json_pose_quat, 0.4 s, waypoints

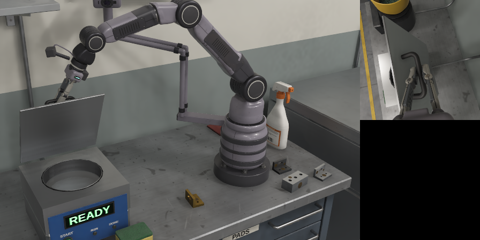R 384 -493 387, 26 -46 -85, -70 -70 16, 9. Camera 1498 133 919, -88 -21 -43, -24 97 1
{"arm": {"position": [0.384, -0.493, 0.387], "rotation": [0.172, 0.896, -0.351, 0.210], "gripper": 0.009}}

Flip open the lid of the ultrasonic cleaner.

{"arm": {"position": [0.369, -0.508, 0.388], "gripper": 0.007}}
